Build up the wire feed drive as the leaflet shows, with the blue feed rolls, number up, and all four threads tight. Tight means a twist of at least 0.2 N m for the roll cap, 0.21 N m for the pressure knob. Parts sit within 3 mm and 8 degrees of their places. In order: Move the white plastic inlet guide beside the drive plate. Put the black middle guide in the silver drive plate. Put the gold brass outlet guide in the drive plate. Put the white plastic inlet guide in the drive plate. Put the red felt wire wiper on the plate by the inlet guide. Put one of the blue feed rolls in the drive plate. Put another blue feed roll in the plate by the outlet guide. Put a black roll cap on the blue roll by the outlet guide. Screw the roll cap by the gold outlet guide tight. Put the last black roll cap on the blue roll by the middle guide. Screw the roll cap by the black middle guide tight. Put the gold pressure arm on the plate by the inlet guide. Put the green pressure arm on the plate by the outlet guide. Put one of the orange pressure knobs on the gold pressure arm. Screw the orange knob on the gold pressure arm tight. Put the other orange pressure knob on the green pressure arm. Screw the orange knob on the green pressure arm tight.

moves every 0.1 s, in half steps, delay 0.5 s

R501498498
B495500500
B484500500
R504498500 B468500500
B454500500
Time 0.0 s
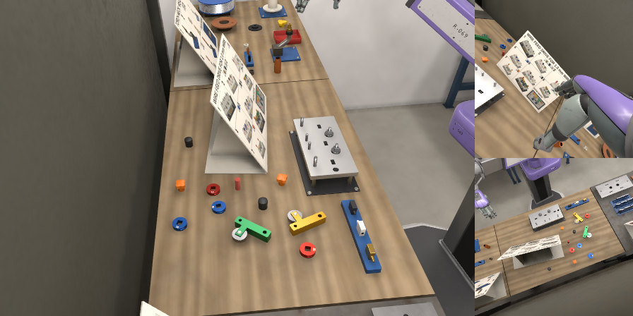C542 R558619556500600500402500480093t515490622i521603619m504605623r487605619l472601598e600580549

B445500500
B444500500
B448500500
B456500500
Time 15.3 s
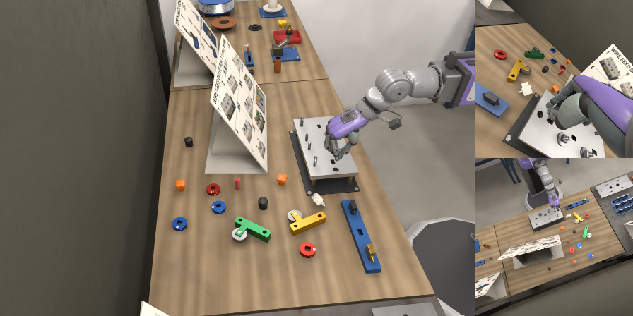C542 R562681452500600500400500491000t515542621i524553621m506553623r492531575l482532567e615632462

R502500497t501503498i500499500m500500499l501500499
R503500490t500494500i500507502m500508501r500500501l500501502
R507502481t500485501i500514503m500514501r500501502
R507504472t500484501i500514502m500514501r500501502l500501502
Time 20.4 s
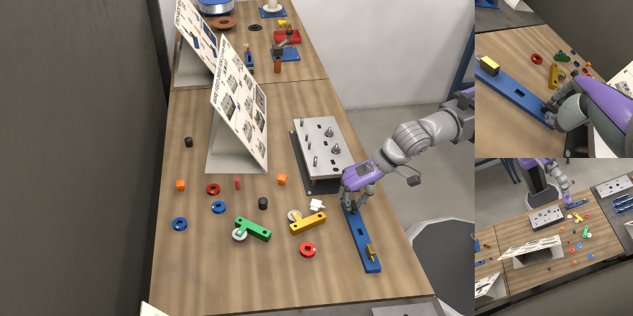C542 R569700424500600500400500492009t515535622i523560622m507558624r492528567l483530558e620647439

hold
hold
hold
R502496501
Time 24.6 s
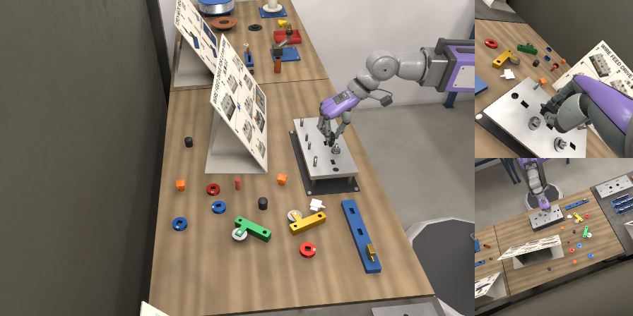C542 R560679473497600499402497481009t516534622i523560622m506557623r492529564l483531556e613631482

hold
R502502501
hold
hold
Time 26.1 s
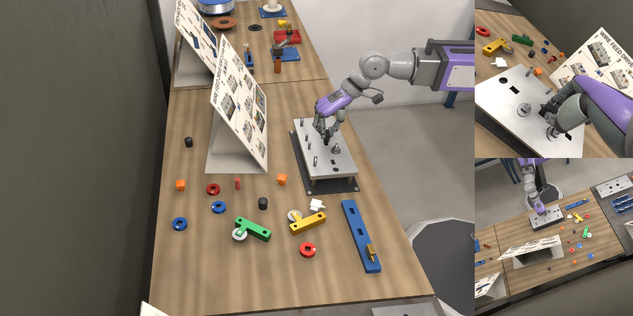C542 R560684481499600497402499482009t515534622i523560622m507558623r492529564l483531556e612635488

R500498500
hold
hold
hold
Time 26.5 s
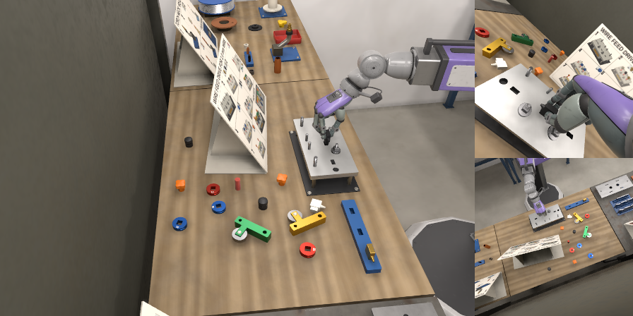C542 R560685481501600496401500483009t515534622i523560622m507558623r492529564l483531556e611635488

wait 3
R499500502
hold
R502502501
R502502501
R502502501
R500502500
R502504501
R502504501
R502504501
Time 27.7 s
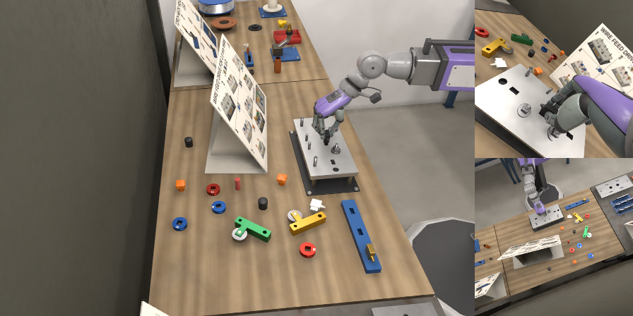C542 R560685481501600496401500483009t515534622i523560622m507558623r492529564l483531556e611635488

R502504501
R503506499
hold
R500504500t500508498i501499500
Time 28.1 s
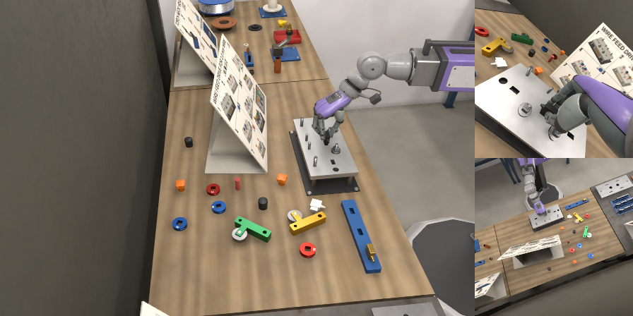C542 R560686481501600496401500483009t515534622i523560622m507558623r492529564l483531556e611636488

R500504500
R502504501
R502500501
hold
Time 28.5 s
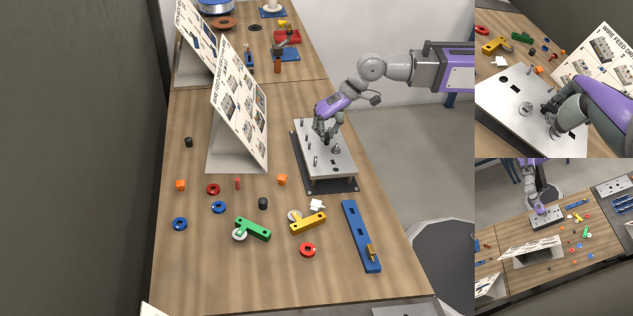C542 R560687481501600496401500483009t515534622i523560622m507558623r492529564l483531556e611637488

hold
hold
R502500501
hold
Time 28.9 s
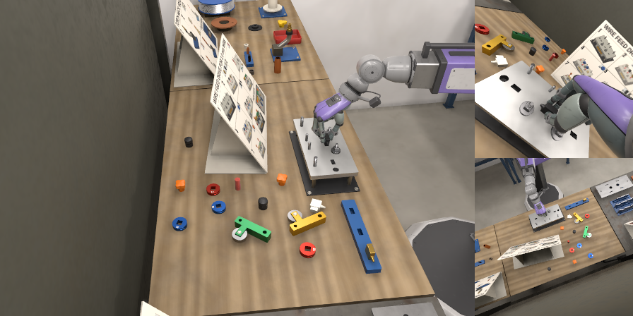C542 R560688481501600496401500483009t515534622i524560622m507558623r492529564l483531556e611637488

R502502501
hold
R500502500
R502504501
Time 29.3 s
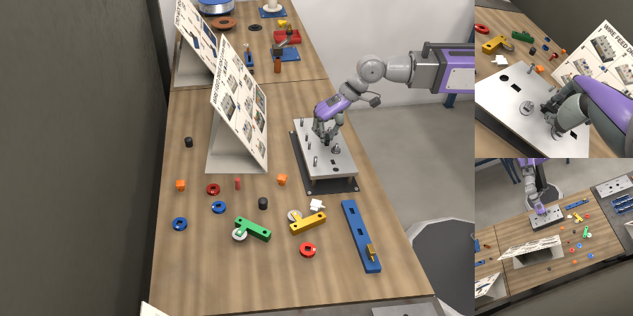C542 R560688481501600496401500483009t516534622i524560622m507558623r492529564l483531556e611637488

hold
R502504501
R502506501
hold
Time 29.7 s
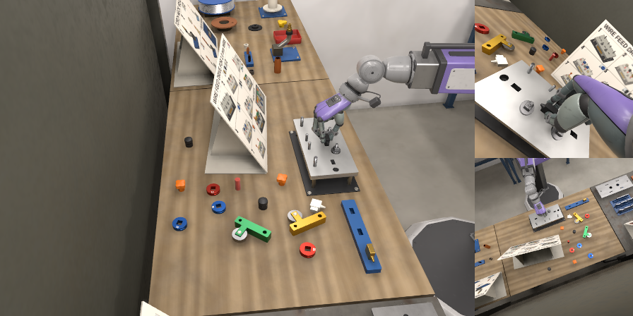C542 R560688481501600496401500483009t516535622i524560622m507558623r492529564l483531556e611638488

R500498500t500508497m499494498
hold
hold
R502500501
hold
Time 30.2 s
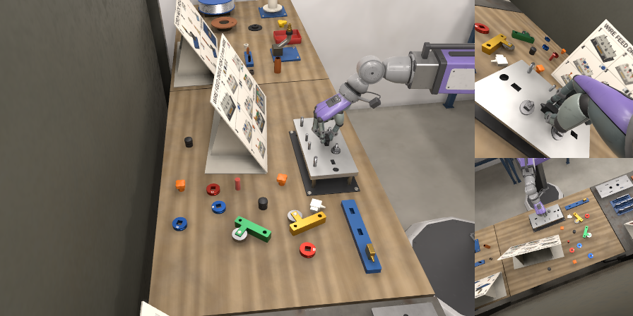C542 R560689481501600496401500483009t516535622i524560622m507558623r492529564l483531556e611638488

hold
Rt500506498m499496499
Rt500502500i500499500m500499500r500500499
Rt500499500i500501500m500501500r500499500
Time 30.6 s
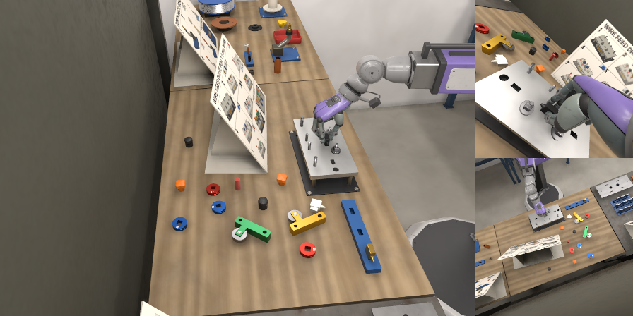C542 R560688481501600496401500483009t516535622i524560622m507558623r492529564l483531556e611638488

R502500501r499500500
Rt500499499i500501500m500501499r500501500
Rt500499500i500502501
Rt500497500i500504501m500503500r500500499
Rt500494500i500507500m500509500r500500503l500500502
Ri500505500r499500503l500500509
Rr499501510l500500506
Rm500501500l500501509
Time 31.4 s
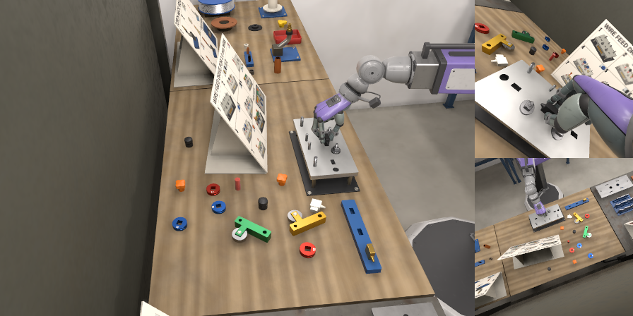C542 R560689481501600496401500483012t516533622i524561623m507560623r492529565l483531557e611638488

Rr499502506l500501506
Rr500501503l500501506
Rr500501502l500501502
Rl500501502
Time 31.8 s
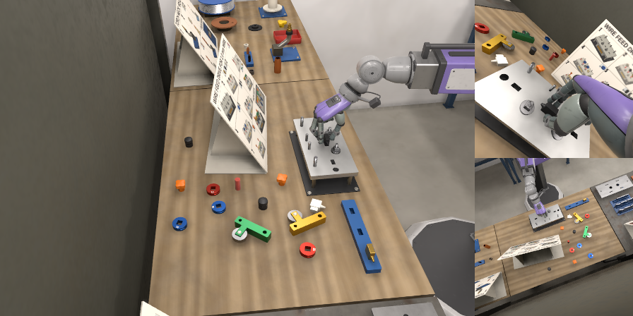C542 R560689481501600496401500483025t515528622i524568623m507568623r492529569l483531562e611638488

Rl500501502
hold
hold
R502492501
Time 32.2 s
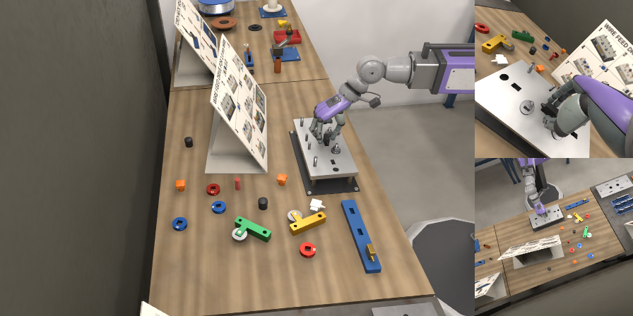C542 R560689481501600496401500483026t515527622i524568623m507568623r491531578l482532569e611638488

R502482501
R500468500
R500456500
R502456485
R505468464500502500500
R508482444500504500500
R509490431502506501500
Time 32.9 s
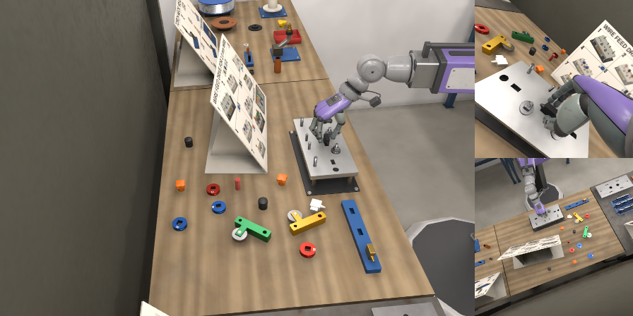C542 R560686481501600496401500483026t515527622i524568623m507568623r491532578l482532570e611635488

R507496425
R508498423502504501500
R509500426500504500500
R511500423502506501500
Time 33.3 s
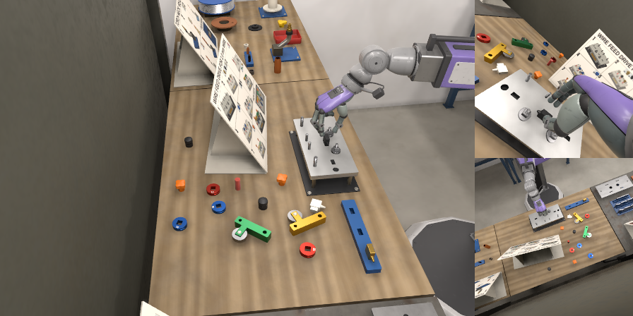C542 R560679476501600496401501484026t515527622i524568623m507568623r491532578l482532570e612630483

R508498423
R508496423502504501500
R507498425500504500500
R509504426
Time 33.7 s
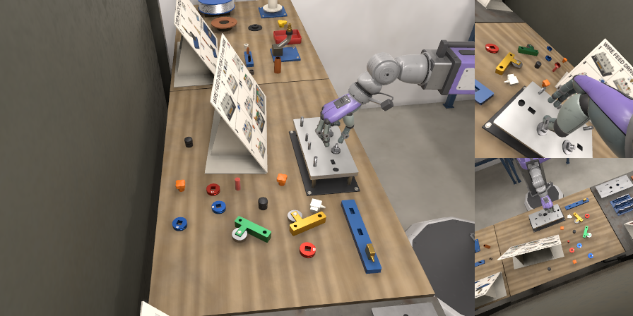C542 R562679461500600498401500487026t515527622i524568623m507568623r491532578l482532570e614630469

R511508427
R513510427500500500500
R513508427
R512508426
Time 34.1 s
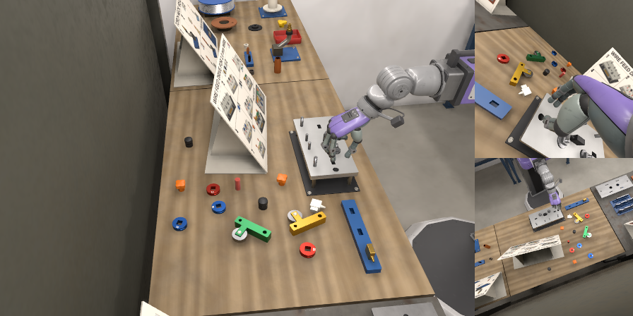C542 R563678446500600499400500491026t515527622i524568623m507568623r491532578l482532570e615630455

R511508427
R512508428
R512508428
R512510428
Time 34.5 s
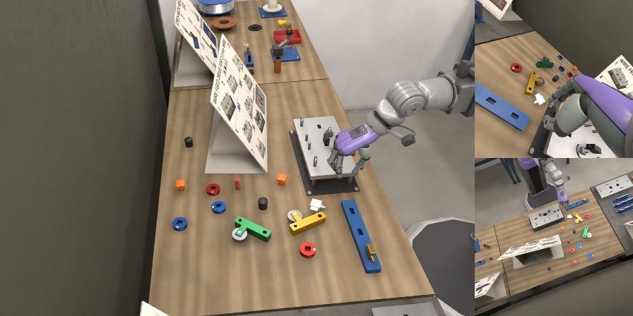C542 R565680431500600500400500492026t515527622i524568623m507568623r491532578l482532570e617631443

R511510427
R512510428
R514512429
R514518434
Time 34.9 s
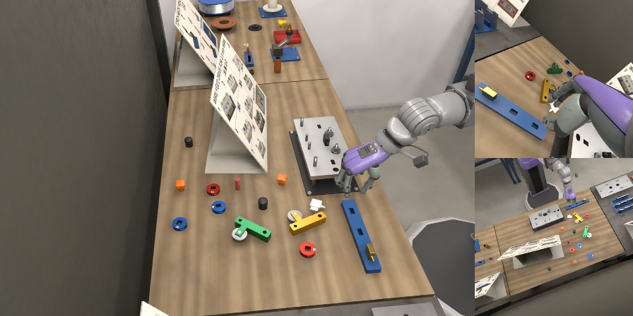C542 R568682416500600500400500492026t515527622i524568623m507568623r491532578l482532570e618633431

R513530443
R513546454
R508554470
R504554486
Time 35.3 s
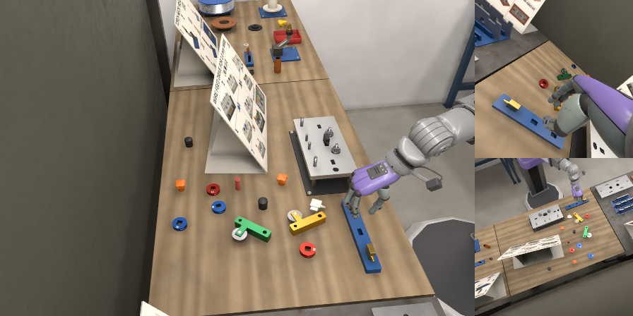C542 R570685401500600500400500492026t515527622i524568623m507568623r491532578l482532570e619635418

R498542499
R501530503
R501516503
hold
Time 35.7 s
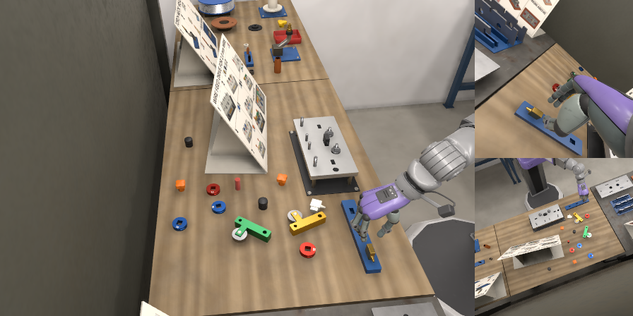C542 R572692390500600500400500492026t515527622i524568623m507568623r491532578l482532570e620642410

R501498503
hold
hold
hold
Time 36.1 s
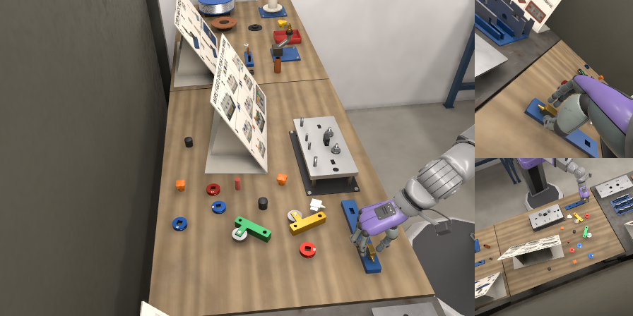C542 R572700388500600499400500492026t515527622i524568623m507568623r491532578l482532570e620648409

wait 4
Rt500502500i500498500m500497500
Rt500505500i500495500m500494500
Rm500494500
Rt499504500i500494499m500494499
Rt499504500i500495499m500494500
Rt500504500m500495500
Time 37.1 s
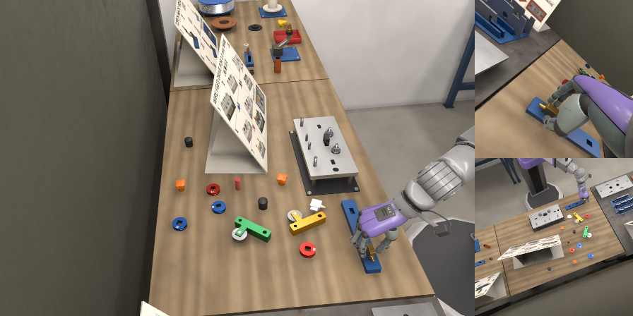C542 R572701389500600499400500492026t515527622i524568623m507568623r491532578l482532570e620648410

Rt500504500m500499500
R501498503t500499500m499500499
hold
Rt500503499i499503501m500497499
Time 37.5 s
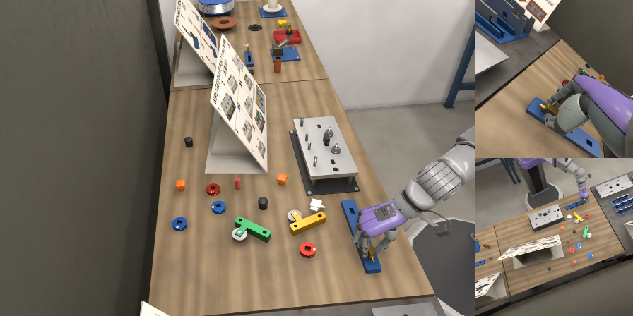C542 R572701389500600499400500492013t515532622i524561623m507560623r491532578l482532570e620648410

Rt501509497i499501500m500495498r500499498l501500499
Rt501512497i499499500m500494498r500499496l501499496
Rt501510497l502499496
Rm499494498r500499496l502499496
Ri500498499m499493497r500499496l501499496
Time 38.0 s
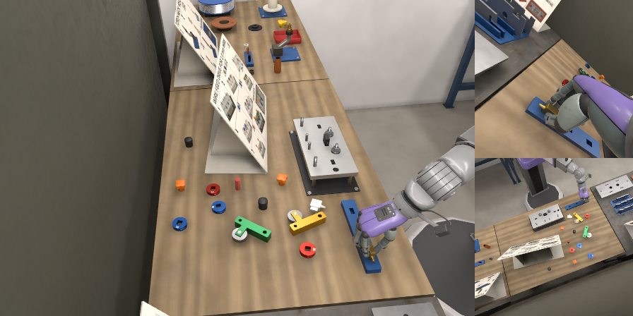C542 R572701389500600499400500492012t515532622i524560622m506559623r491532578l482532570e620648410

Rr500499496l501499496
Rr500499496l501499496
Ri500499500r500499496l501500497
R501496503r500499496l500500497
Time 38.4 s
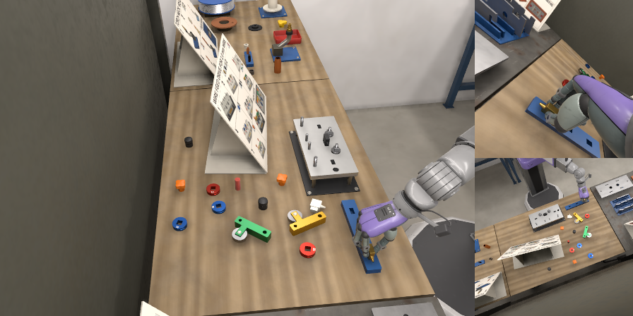C542 R572701389500600499400500492009t515535622i523561623m507559623r492531575l483531566e620648410

R501494503r500499496
R499490502r500499496l500501498
R499486502
R499482502r500500497
